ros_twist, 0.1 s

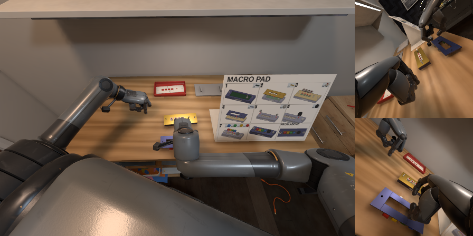R 375 122 57, 9 3 -100, 92 38 9, 9, tips 17 28 108, 26 64 109, 6 43 75, -13 40 67. L 432 324 57, 9 -15 -98, -53 83 -17, 0, tips 24 -43 81, 23 -47 124, 6 -44 75, -13 -40 67. Head 22 56. Camera 116 27 595, 52 21 -83, 37 -93 0

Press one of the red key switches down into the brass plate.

right_twist: {linear: {x: -0.045, y: -0.034, z: -0.003}, angular: {x: 0.00, y: 0.00, z: 0.00}}
right_gripper: {position: 0.009}
right_thumb: {thumb_x: 0.000, thumb_y: 0.000, thumb_z: 0.000}
right_index: {index_x: 0.000, index_y: 0.000, index_z: 0.000}
right_middle: {middle_x: 0.000, middle_y: 0.000, middle_z: 0.000}
right_ring: {ring_x: 0.000, ring_y: 0.000, ring_z: 0.000}
left_twist: {linear: {x: 0.011, y: -0.117, z: 0.014}, angular: {x: -0.26, y: -0.19, z: -0.11}}
left_gripper: {position: 0.000}
left_thumb: {thumb_x: 0.000, thumb_y: 0.000, thumb_z: 0.000}
left_index: {index_x: 0.000, index_y: 0.000, index_z: 0.000}
left_middle: {middle_x: 0.000, middle_y: 0.000, middle_z: 0.000}
left_ring: {ring_x: 0.000, ring_y: 0.000, ring_z: 0.000}
head: {pan: 0.00, tilt: 0.00}
